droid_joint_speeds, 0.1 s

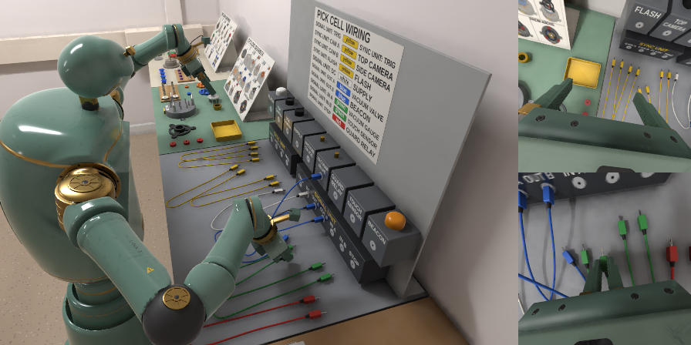R joints 91 68 -90 125 76 -77 79, 523 -279 38, 50 7 -86, 13 -99 0, 12. L joints 96 84 -50 126 128 -116 80, 454 381 255, 50 0 -87, 0 -100 0, 110. Torso joints 228. Camera 281 -844 742, 23 78 -58, 96 -29 0

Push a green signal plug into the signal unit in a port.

[0.12, -0.62, 0.09, -0.62, 0.17, -0.28, 0.32, 1.00, 0.01, 0.01, 0.01, 0.02, 0.02, -0.01, 0.02, 0.00, 0.000]
